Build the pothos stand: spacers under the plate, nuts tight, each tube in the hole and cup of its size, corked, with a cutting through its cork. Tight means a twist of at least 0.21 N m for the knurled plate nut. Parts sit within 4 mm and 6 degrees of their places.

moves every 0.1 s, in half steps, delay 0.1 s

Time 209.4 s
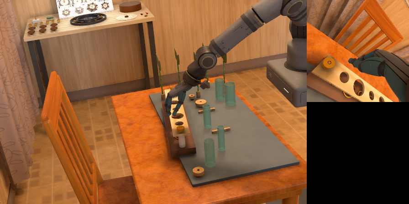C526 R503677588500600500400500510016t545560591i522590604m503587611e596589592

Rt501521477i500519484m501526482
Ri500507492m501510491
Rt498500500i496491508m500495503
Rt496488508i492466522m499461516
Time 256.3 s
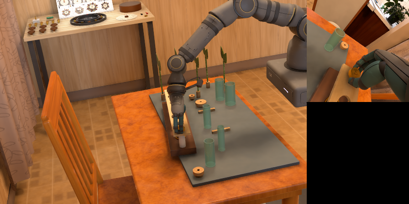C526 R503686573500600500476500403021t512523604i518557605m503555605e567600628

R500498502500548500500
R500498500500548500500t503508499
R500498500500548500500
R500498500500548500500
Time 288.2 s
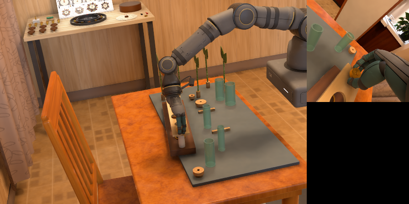C526 R503686573501600500508500400026t513520604i518558605m504559605e566608623

Rt500494500i500503500m500503500
Rt500495500
Rt500496500
R498500500
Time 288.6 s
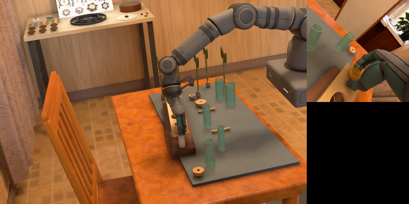C526 R503686573501600500508500400034t513515604i518562605m504562605e566608623

R496500501
Rt500499500
Rt499500500
Rt499501500
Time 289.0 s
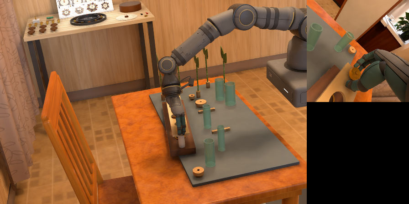C526 R503686573501600500508500400035t513515604i518562605m504562605e565608623

hold
Rt499502500
hold
Rt500505500i500495500m500495500
hold
Rt500504500i500495500m500495500
Rt500504500m500495500
Rt500504500i499500500m500499500
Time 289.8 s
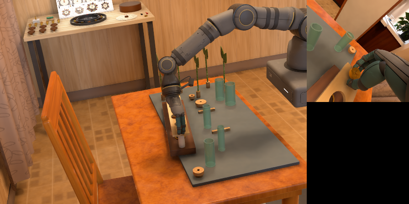C526 R503686573501600500508500400027t513518604i518557606m504558605e565609623

Rt500504500
R498500502t500504500m500501500
Rt500504500
Rt500501499i500497499m500498499
Rt500505499i500494499m500497499
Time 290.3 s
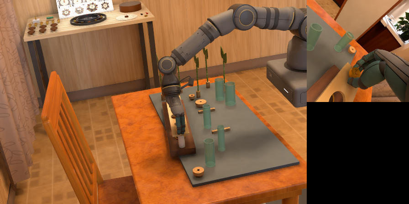C526 R503686573501600500508500400024t513522605i517558606m503558606e565609623

Rt500509498i500492498m500495499
Rt501511498i500492498
R500500502500502500500
R500500502500506500500
R500500502500514500500
R500500502498524500500
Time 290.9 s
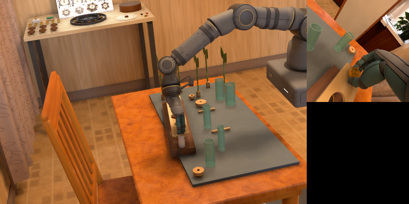C526 R503686573501600500507500400021t513523604i518556605m503556605e565608623

R500500502498536500500
R500498502500544500500
R498498502500550500500
R498498502500552500500t504510497m500494497
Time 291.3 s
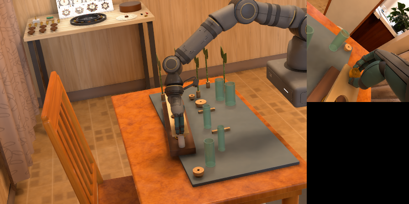C526 R503686573500600499489499401022t511522604i518556605m504558606e567602624

R498500502500552500500
R500500502500552500500t504510497m500497499
R500500502500550500500
R500500502500552500500
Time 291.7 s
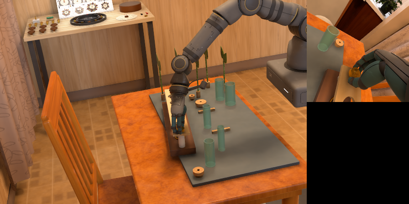C526 R503686573500600499459500409020t513523604i518556605m503555605e570596623

R500498502500552500500
R500500502500552500500
R500500500500550500500
R500498500502550500500
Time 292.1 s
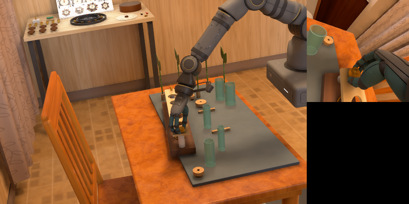C526 R503686573500600499433500426020t513523604i518557605m504556605e574591620

R500500500502550500500
R498500500502552500500
R498500502500552502500
R500500502500552502500
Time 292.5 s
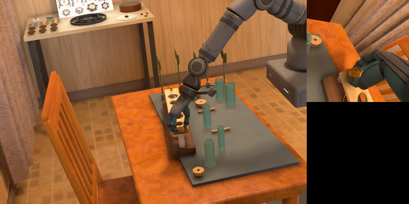C526 R503686573501600499414500449020t513523604i518556605m504556605e580589611

R500500502500552500500
R498498502502552500500
R498498500502552500500
R498498500502552502500
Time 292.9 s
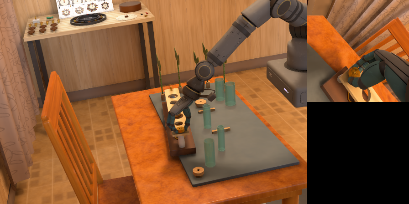C526 R503686573501600499402500478020t514523604i518556605m504555605e589592595

R500498502500552502500
R500498502500552502500
R500498500500552502500
R498498500500552500500e527578464
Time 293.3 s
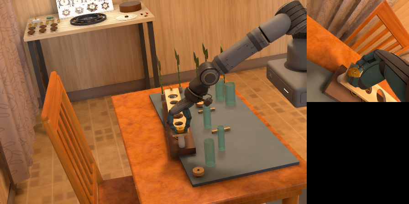C526 R503686573500600500400500509020t514523604i518556605m504555605e599604582

R500498502500552500500t501509498m500499500
R500498502500552500500t501508498m500500501
R500498502500550500500t501509498m500499500
R501500504500550500500t501507499i499494499m500499500
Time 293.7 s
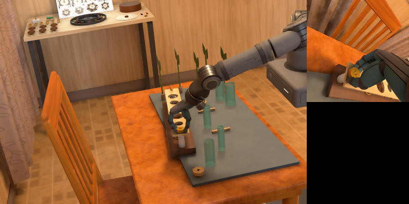C526 R503686573500600500408500539021t513523604i518556605m503556605e602616577

R501500504500552500500
R501500504500552500500
R499500504500550500500
R499500504500544500500
